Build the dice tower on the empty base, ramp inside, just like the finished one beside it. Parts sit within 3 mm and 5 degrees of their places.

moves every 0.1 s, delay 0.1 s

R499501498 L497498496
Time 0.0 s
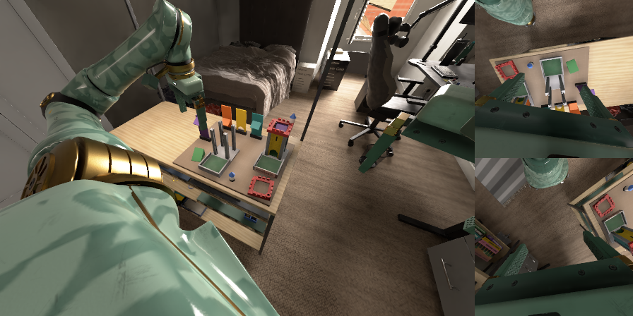C547 R561551279500600501437500577110e593501212 L465567356498600507433493574110e402546325 E551546

R497497499e498500505 L498495493e510484512
R497490498e494488502 L497487494498501499500e510476511
R496482497e491479501 L496479496e510470511
R497479498e491478502 L496476496e511467512
R498482499e493482504 L496479497e512468512
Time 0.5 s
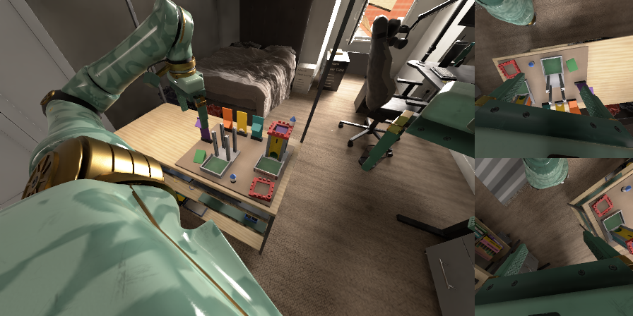C547 R562550280500600501437500577110e592499212 L467566356499600505434496575110e402546326 E551546

R499489500e496490506 L497486498e513474512
R499498499e498500507 L497494497
hold
hold
hold
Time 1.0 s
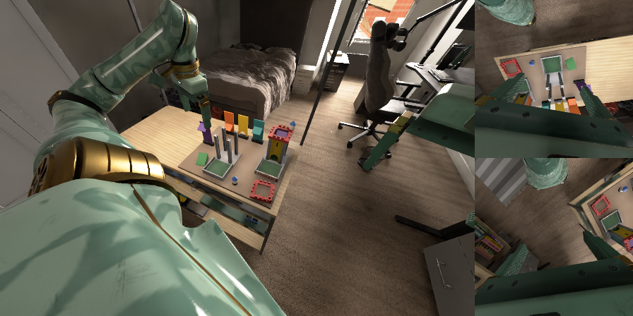C547 R564551281500600501436499577110e591496211 L468567357499600505434495575110e403546327 E551546

hold
B501501501
R498501499 B503507504
B506516510
B510525516
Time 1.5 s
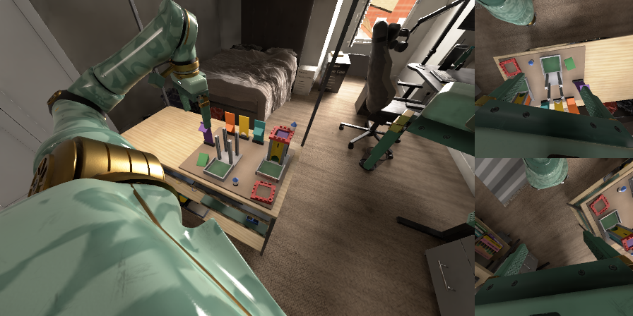C546 R564551281500600501437499577110e590496211 L468567357499600505434495575110e404546327 E551546

B513534522
B516542526
B519550531
B521556535
B522560537
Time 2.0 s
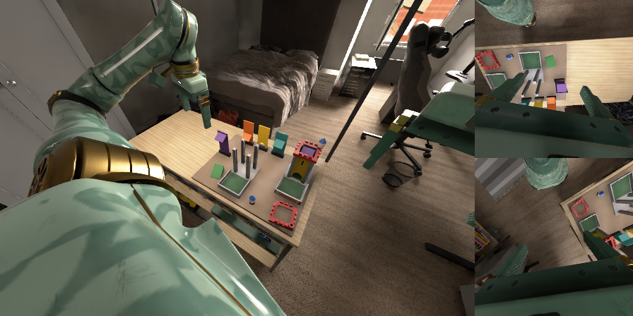C547 R564551281500600501437499577110e591496207 L468567357499600505434495575110e406546325 E551546

B523563539
B523564540
B524564540
B523562539
B521559537
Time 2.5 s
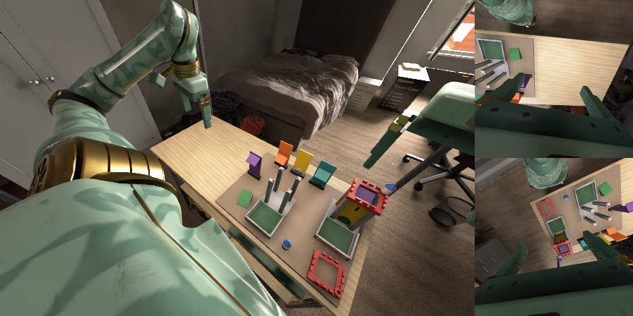C546 R565551282500600501436500577110e595496209 L469567358499600505434496575110e410546327 E551545

B520555535
L514504509 B520549530
L505501503500500501500 B518542526
L497498497 B513535522
L498499496 B509526517
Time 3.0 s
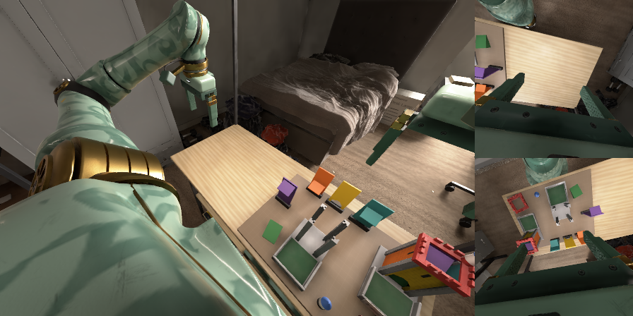C546 R569552285500600500437500577110e597498215 L473567361498600504434496575110e414543333 E551546

B506517510
hold
hold
hold
hold
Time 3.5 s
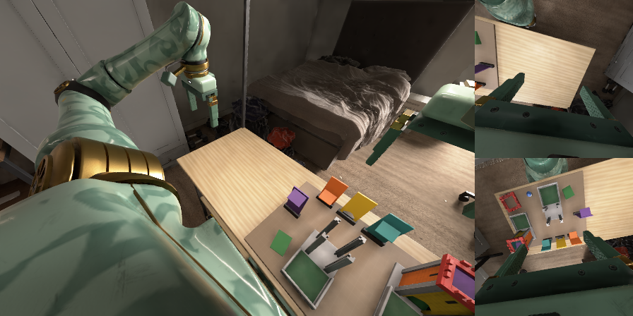C546 R569552285500600501437499577110e596499218 L473567362498600504434496575110e413543335 E551546

hold
L500500501
hold
hold
hold
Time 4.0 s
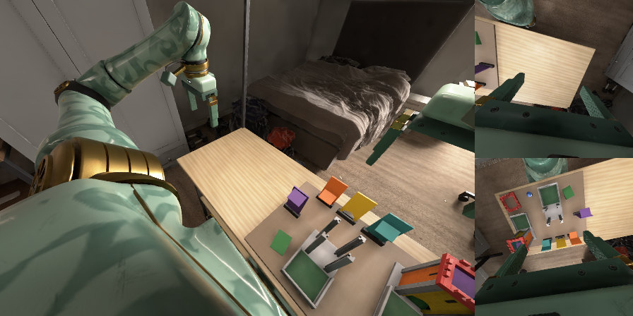C546 R569552285500600501437499577110e596498218 L473567362498600504434496575110e413543335 E551546

hold
E498500
E483503
E454507
E420512
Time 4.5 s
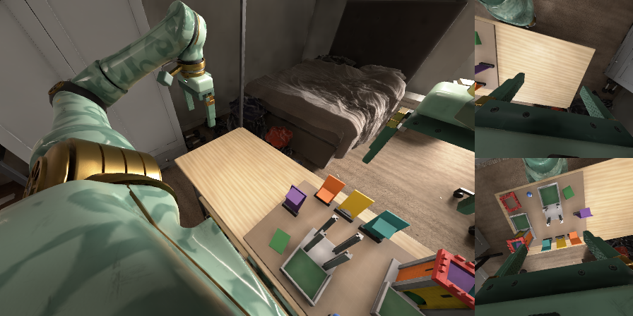C546 R567551288500600501434499575110e597498222 L469567361498600504432496573110e409542332 E549546

E390516
E372519
E368519
E383517
E410513
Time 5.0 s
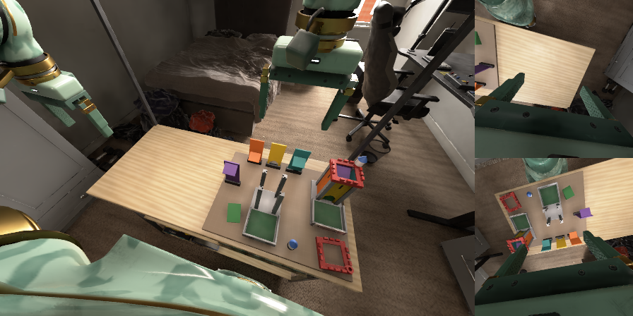C551 R522550315499600500403499525110e584497277 L400566320496600503402496521110e367541263 E514551

E446508
hold
hold
hold
hold
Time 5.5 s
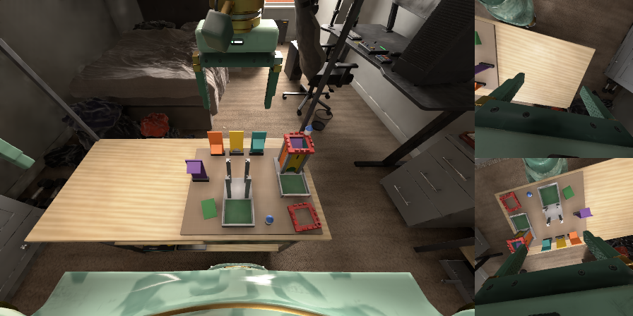C553 R500549318499600500400499500110e570496297 L381565293495600502400496497110e363540229 E500553

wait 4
L500501499500500499500
L500503499500500498500
L500505499500501497500
L501507499499501496500
L501509499499501496500e501510498
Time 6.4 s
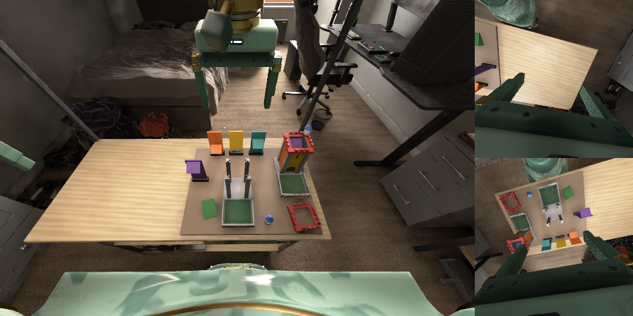C553 R500549318499600500400499500110e570496297 L381567292499600501400499498110e363541228 E500553

L502510499500502495500e501514498
L504512500500503493500e502515500
L506515502500503492500e502515500
L508516504500504491500e502516501
L511518505501505491500e503519503
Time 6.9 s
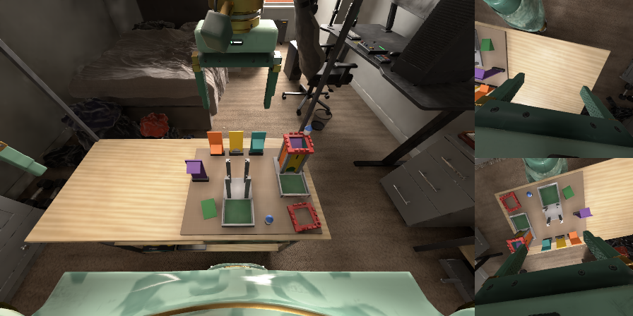C553 R500549319499600500400499500110e570496297 L383574293511599500401511502110e364547228 E500553

L514518507501507490500e504521505
L519518510501508489500e505522509
L523518513502509489500e506522513
L527518516503511489500e507523515
L531517518504513489500e509522520
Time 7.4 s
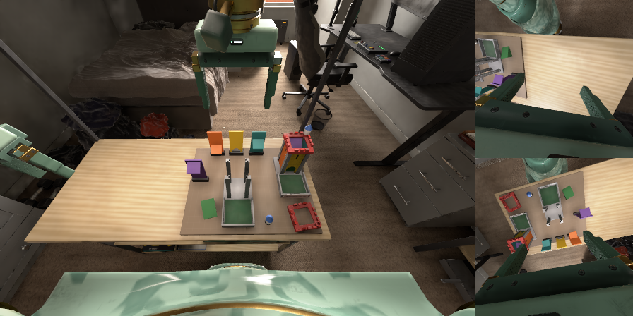C553 R500549318499600500400499500110e570496297 L392584299530595499406530517110e366558232 E500553

L535514520504514489500
L540511522505516490500
L544508524506517491500e512515532
L546505524506518492500e512509534
L546502523506519494500e514505536
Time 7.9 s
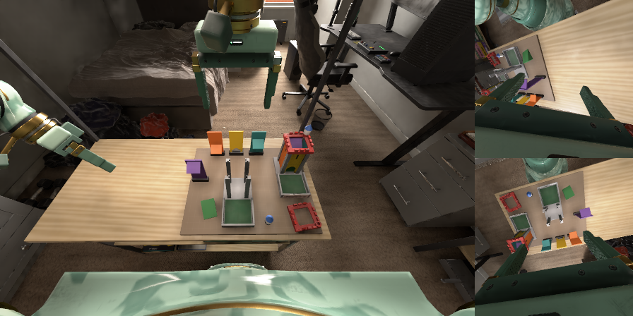C553 R500549318499600500400499500110e570496297 L413590310546589494422543545110e371567246 E500553

L547499522507520495500e515501538
L547497521508520497500e515496538
L545495519508520499500e516491538
L543493517508520501500e516485537
L539493515508520503500e516481535
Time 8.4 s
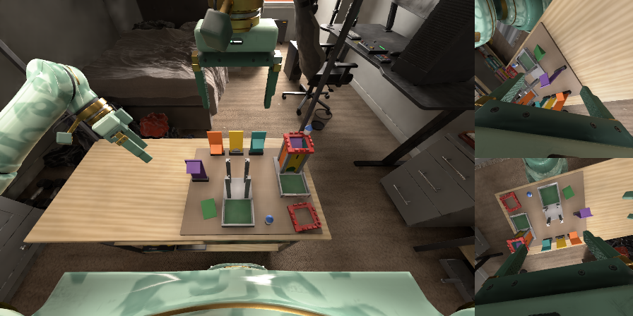C553 R500549318499600500400499500110e570496297 L437589322546588487448539576110e379566266 E500553

L533493513508519505500e516478532
L529492513509518506500e515474529
L524493512509516507500e514472525
L519493511508515508500e514470522
L513493511508513509500e514470519
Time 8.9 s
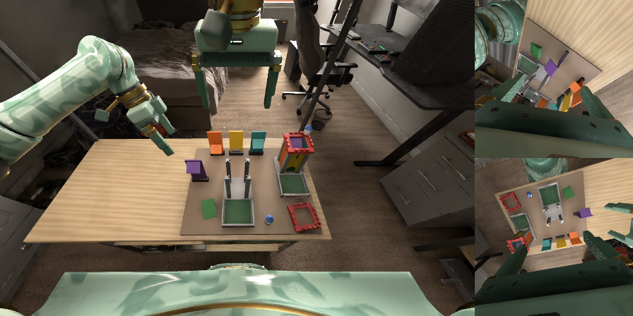C553 R500549318499600500400499500110e570496297 L453586329531594486473522594110e388554284 E500553

L508493511507512510500e512470515
L505494510507510509500e511471512
L502493510507509509500e511472510
L499493509506507508500e509475507
L497494508505506508500e509478506
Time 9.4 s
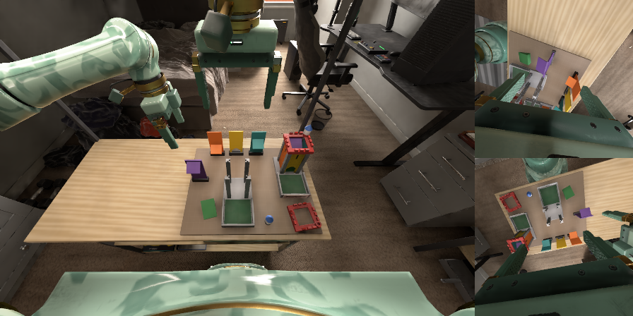C553 R500549318499600500400499500110e570496297 L457583335512599494491507599110e394538292 E500553

L496494508504505507500e507481504
L497494507503504506500e505484502
L497495505503503504500e505488502
L498497503502502503500e502491500
L499498501
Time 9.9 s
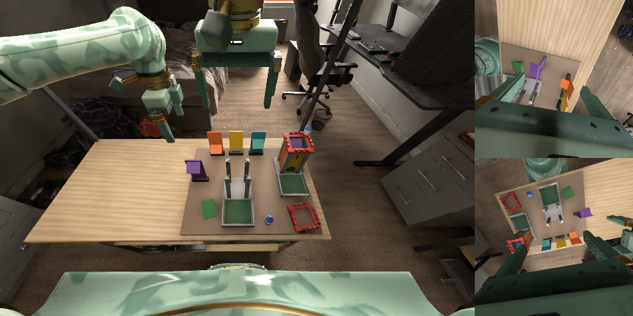C553 R500549318499600500400499500110e570496297 L455581339501600500498500600110e398529294 E500553

hold
hold
L500500499
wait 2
R504505504500504500496 L505504505501500500491
R508511510500510500484 L511510511501500500466
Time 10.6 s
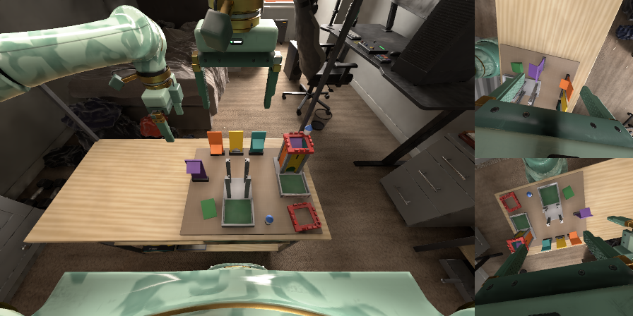C553 R501549319499600500400499500109e570496297 L455580340500600500498500600110e398527294 E500553

R514520517500518500500 L522519519
R519527523500526500485 L530527526501500500473
R524533529501532501500 L533531530
R526535534501535501485 L533531531502499500483
R526537534501536500500 L529527527
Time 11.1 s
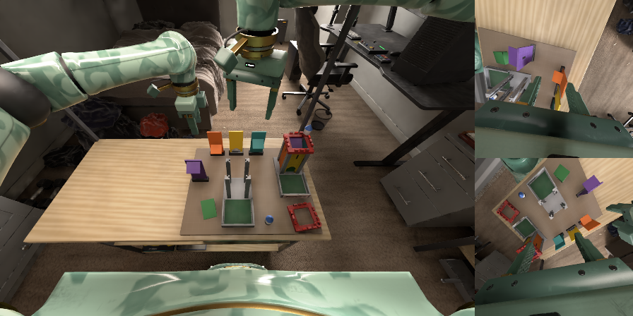C553 R510563331499600501410499544066e575503300 L468593352500600501498499600035e412534302 E500553

R526538534501537500486 L523522522502500500494
R525538534501537500500 L515514515
R524538534501537501487 L509509509
R523536533501534501500
R523533531501532500492 L501501501
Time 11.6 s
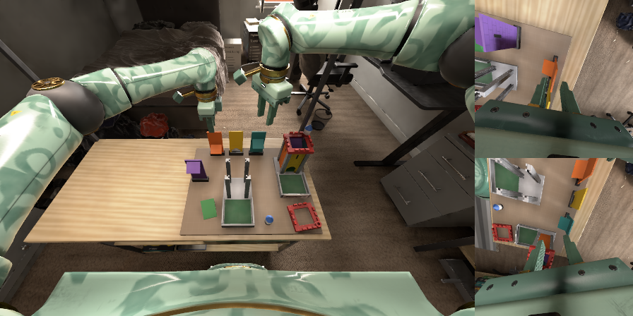C553 R523583350499600501458498591037e580517304 L477602361500600502498498600026e428542306 E500553

R519527526502527500500
R515521520502521500497
R509514513501514500500
R505508508501508500500
R502504503501504500500
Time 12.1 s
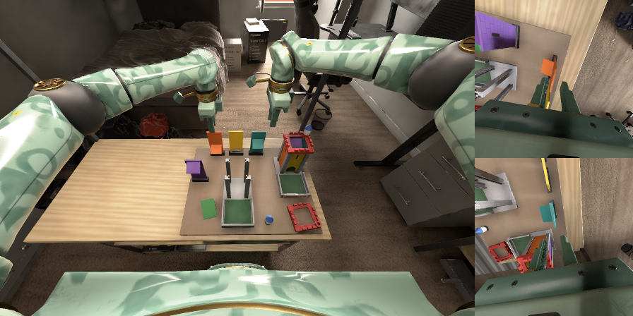C553 R531596361500600502497498600026e579527306 L477602361500600503498497600026e429542306 E500553

R500501500
hold
hold
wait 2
R500498499
hold
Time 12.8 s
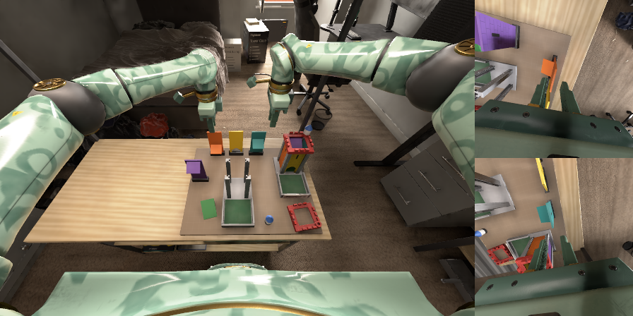C553 R532596362500600503499497600026e579528306 L477602361500600503498497600026e429542306 E500553

hold
hold
L502506500
L504514501500501500500
L503520501
L501522501
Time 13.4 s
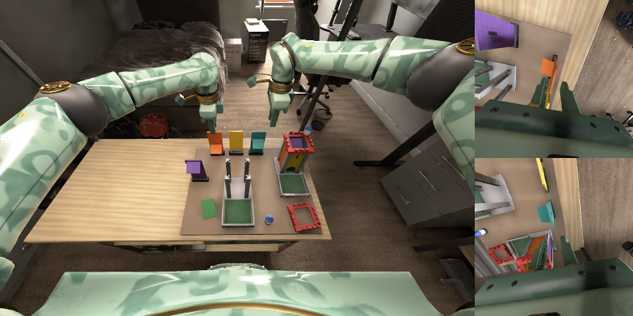C553 R532596362500600503499497600026e579528306 L478605362500600502498498600026e430544306 E500553

L500518499500500500500
L500511499500500500474
L500505499
hold
hold
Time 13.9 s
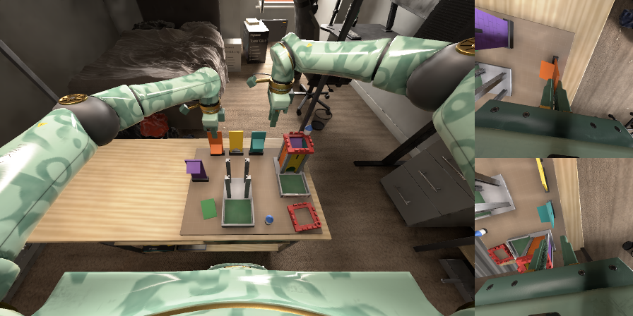C553 R532596362500600503499497600026e579528306 L478613362500600502499498600003e432549306 E500553

L500497499
L501487499
L502475497500498500500
L504464492500490500500
L506459485500481500500
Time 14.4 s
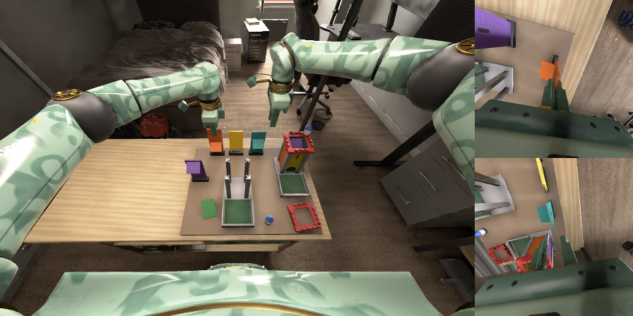C553 R532596362500600503499497600026e579528306 L479608361500600502497498600003e431546306 E500553

L507454479499472500500e490463499
L509451475499465499500e491457497
L509450472499462499500
L508450470499462499500
L509454468498462499500
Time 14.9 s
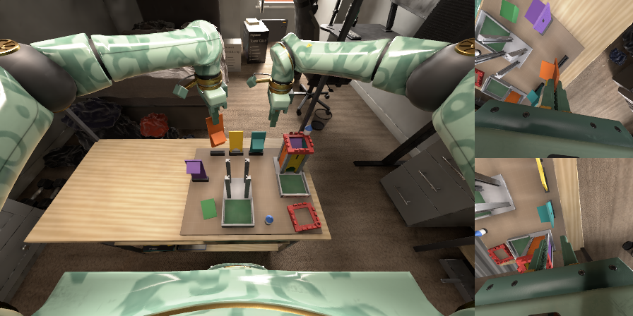C553 R532596362500600503499497600026e579528306 L483584351500600503447498585003e425527305 E500553

L511462466498462500500
L514474460498462500500
L517485455499463500500
L516495455499467500500
L513501460499473499500
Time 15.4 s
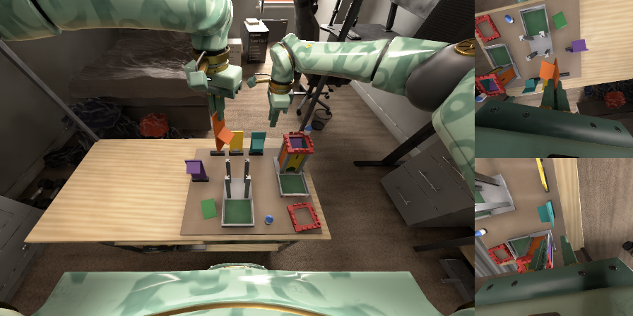C553 R532596362500600503499497600026e579528307 L489568331499600501405499532003e425506299 E500553

L509506470499480499500
L506508481499486500500
L504510490499493500500
L502510495
L500506498
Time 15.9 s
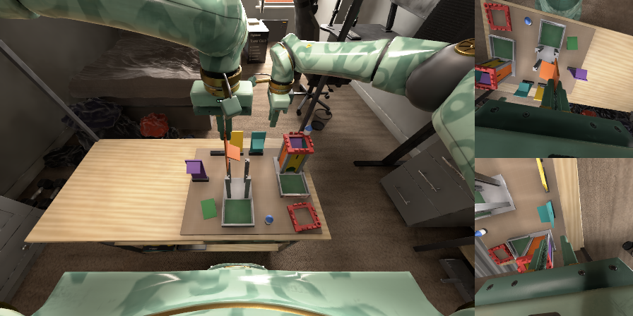C553 R532596362500600503499497600026e579528307 L494571318499600500400499499003e427499297 E500553

hold
hold
L500500499
hold
hold
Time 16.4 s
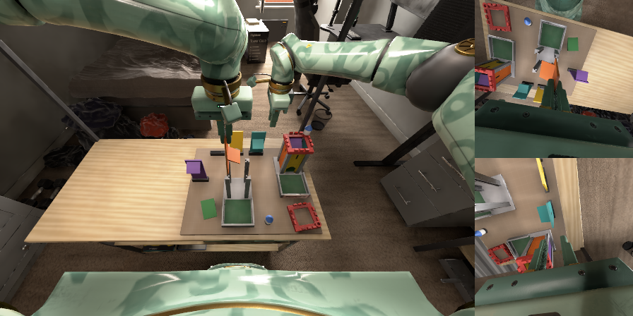C553 R532596362500600503499497600026e579528306 L494573317499600500400499499003e427500297 E500553

L497503499500499500500
L496507499
L498506499500499499500
L501503500
L503502500
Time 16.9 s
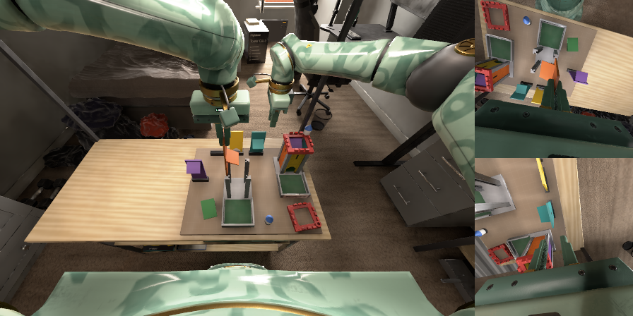C553 R532596362500600503499497600026e579528307 L493575317500600500400500497003e426501297 E500553

R500500500 L504503500
L502504500
L499506500
L498502499
L499500499
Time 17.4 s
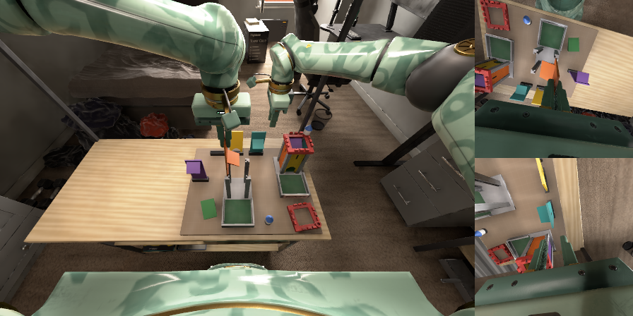C553 R532596362500600503499497600026e579528306 L493576317500600499400500497003e426502298 E500553

hold
hold
L500509499
L499521499
L499535499
